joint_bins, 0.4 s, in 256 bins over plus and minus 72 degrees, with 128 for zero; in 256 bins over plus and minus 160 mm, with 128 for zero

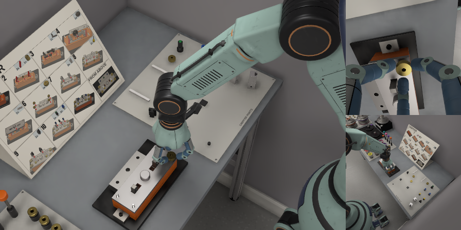R joints -22 23 112 -5 37 -114, 408 169 81, 1 0 -100, -76 65 0, 27, tips 0 -21 146, 19 10 147, -19 11 146. Torso joints 287. Base. Camera 47 704 1153, 32 -49 -81, -83 -56 0

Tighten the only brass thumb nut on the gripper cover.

128 129 128 129 128 52 47 128 128 128 128 128 128 128 128 128 128 128 128 128
